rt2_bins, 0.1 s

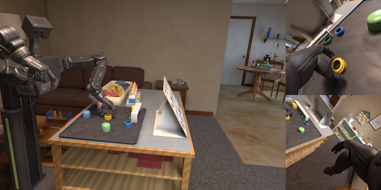R 384 -473 333, 0 0 -100, 96 29 0, 56, tips 13 5 105, 20 74 105, 5 74 105, -9 34 55, -18 33 50. L 493 32 35, 0 0 -100, -100 -5 0, 63, tips 13 -1 105, 20 -77 105, 5 -77 105, -9 -34 55, -18 -33 50. Base. Camera 839 -1154 521, -10 96 -27, 99 11 4

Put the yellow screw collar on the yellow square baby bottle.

0 128 128 128 128 128 128 77 128 128 128 128 128 128 128 128 128 128 128 128 128 128 128 128 128 126 128 128 128 79 128 125 128 128 131 128 128 132 128 128 128 128 128 128 128 128 128 128
